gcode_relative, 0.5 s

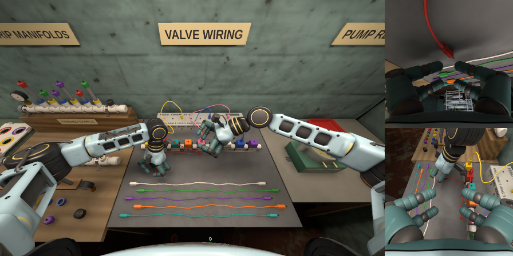R 407 -23 189, -4 82 -57, 100 5 1, 38, tips 19 -27 112, 19 27 112, -19 27 111, -19 -27 112. L 352 168 37, -38 18 -91, -41 -91 0, 16, tips 19 16 109, 19 -17 109, -19 -17 109, -19 17 109. Base. Head 0 49. Camera 132 0 589, 66 0 -75, 0 -100 0

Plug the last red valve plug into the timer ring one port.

T1 G91 G1 X0.0 Y0.0 Z0.0 A0.0 B0.0 C0.0 S38.5
T2 G91 G1 X2.5 Y-3.9 Z-0.5 A-0.2 B-1.2 C15.8 S16.3
